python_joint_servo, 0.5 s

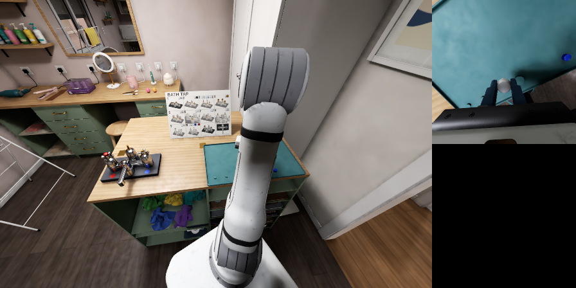R joints 44 15 124 -1 41 5, 357 -285 89, -1 0 -100, -74 -67 1, 26. Torso joints 480. Base. Head -31 43. Camera -5 107 657, 63 -38 -68, -51 -86 0
arm.servo_j([0.761, 0.264, 2.161, -0.012, 0.719, 0.079])
arm.gripper.move(0.026)
torso.move(0.480)
base.move(0.000, 0.000, 0.000)
head.move(-0.539, 0.745)

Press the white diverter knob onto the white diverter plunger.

arm.servo_j([0.456, 0.227, 2.139, 0.001, 0.780, 0.373])
arm.gripper.move(0.016)
head.move(-0.537, 0.745)
